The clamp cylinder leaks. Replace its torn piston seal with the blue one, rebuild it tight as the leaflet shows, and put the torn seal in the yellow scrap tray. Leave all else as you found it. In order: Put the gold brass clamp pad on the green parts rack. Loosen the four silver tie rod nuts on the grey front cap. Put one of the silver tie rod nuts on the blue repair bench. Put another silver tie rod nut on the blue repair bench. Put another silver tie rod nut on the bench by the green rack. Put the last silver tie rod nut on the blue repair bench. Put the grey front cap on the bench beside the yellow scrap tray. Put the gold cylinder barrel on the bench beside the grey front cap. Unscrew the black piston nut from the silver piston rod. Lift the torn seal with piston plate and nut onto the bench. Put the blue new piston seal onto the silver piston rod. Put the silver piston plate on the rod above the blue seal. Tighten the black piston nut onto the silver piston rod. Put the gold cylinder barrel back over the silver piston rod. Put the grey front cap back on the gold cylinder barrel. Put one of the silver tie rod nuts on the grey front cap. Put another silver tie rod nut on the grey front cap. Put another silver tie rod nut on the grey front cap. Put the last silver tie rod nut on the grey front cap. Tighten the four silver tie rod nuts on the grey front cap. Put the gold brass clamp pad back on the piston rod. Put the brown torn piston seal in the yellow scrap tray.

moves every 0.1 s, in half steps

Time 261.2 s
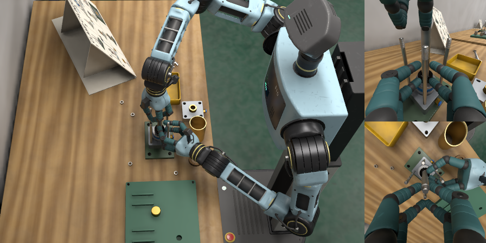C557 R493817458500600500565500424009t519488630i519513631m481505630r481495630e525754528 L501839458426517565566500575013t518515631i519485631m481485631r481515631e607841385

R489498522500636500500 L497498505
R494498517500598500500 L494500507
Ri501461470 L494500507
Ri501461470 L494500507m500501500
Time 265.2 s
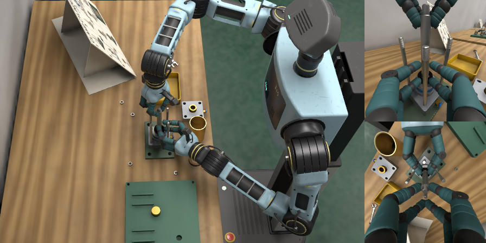C557 R493817465500600500431500428009t518488630i519513631m481505630r481495630e523766535 L500840458426518565566500575013t518515631i519485631m481485632r481514631e607841385

R511498508500588500500i501461470
R516498509500626500500i501461470
R521498508500640500500i501461470 Lm500502499r500499499
R524498505500644500500i501461470 Lm500501499r500503501
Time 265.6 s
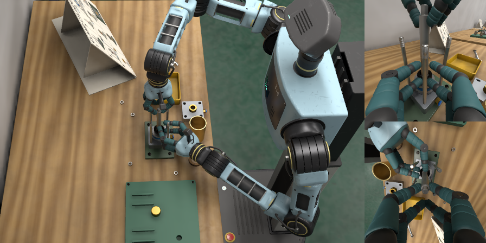C557 R495817466500600500401500489009t518488630i519513631m481505630r481495630e524766537 L501840458426517565566500575013t518515631i519485631m481487631r481510629e607841385

R524498501498644500500i501461470e504486509 Lm500500499r500505501
R525498497498644500500t501525486i501461470 L502498500
R524498493500644500500 Lm500498500r500503501
R521498488500644500500
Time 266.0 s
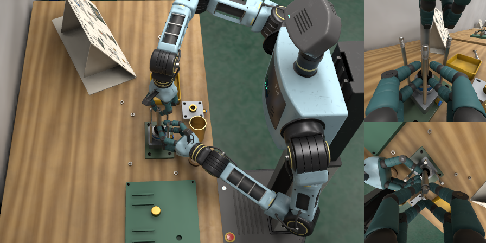C557 R499817466500600500426500567009t518488630i519513631m481505630r481495630e524764538 L501839458426517565566500575013t518515631i519485631m481486631r481514631e607841384

R518498483500644500500
R514498480500644500500
R510498480500644500500e500482482
R504498478500644500500
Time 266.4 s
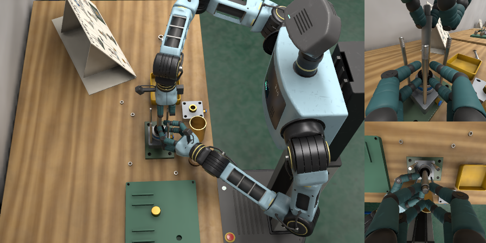C557 R501817462500600500501500600009t518488630i519513631m481505630r481495630e524762536 L501840458426517565566500575013t518515631i519485631m481485631r481515631e607841384

R500498480500642500500
R496498481500642500500
R491498482500644500500
R487498483500644500500
